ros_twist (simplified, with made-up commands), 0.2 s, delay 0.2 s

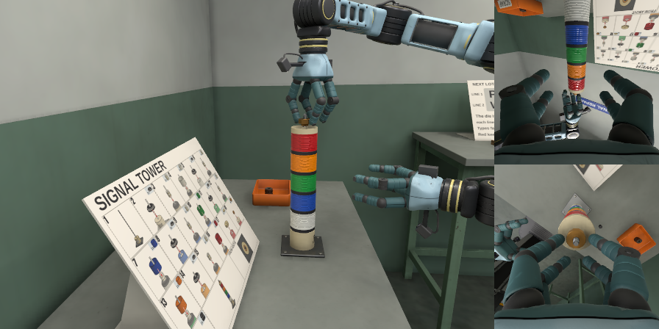R 510 -133 311, 0 0 -100, 66 -75 0, 33, tips 19 -24 131, 19 25 131, -19 17 129, -19 -17 129. L 398 -51 188, 88 -48 0, 48 88 0, 76, tips 19 46 131, 19 -46 131, -19 -46 131, -19 46 131. Base. Camera 551 650 407, 13 -96 -25, -99 -13 -2

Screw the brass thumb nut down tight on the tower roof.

right_twist: {linear: {x: 0.043, y: 0.001, z: 0.001}, angular: {x: 0.00, y: 0.01, z: 2.24}}
right_gripper: {position: 0.033}
right_thumb: {thumb_x: 0.000, thumb_y: 0.000, thumb_z: 0.000}
right_index: {index_x: 0.000, index_y: 0.000, index_z: 0.000}
right_middle: {middle_x: 0.000, middle_y: 0.005, middle_z: 0.002}
right_ring: {ring_x: 0.000, ring_y: 0.000, ring_z: 0.000}
left_twist: {linear: {x: 0.000, y: 0.000, z: 0.000}, angular: {x: 0.00, y: 0.00, z: 0.00}}
left_gripper: {position: 0.076}
left_thumb: {thumb_x: 0.000, thumb_y: 0.000, thumb_z: 0.000}
left_index: {index_x: 0.000, index_y: 0.000, index_z: 0.000}
left_middle: {middle_x: 0.000, middle_y: 0.000, middle_z: 0.000}
left_ring: {ring_x: 0.000, ring_y: 0.000, ring_z: 0.000}
cmd_vel: {linear: {x: 0.000, y: 0.000}, angular: {z: 0.00}}
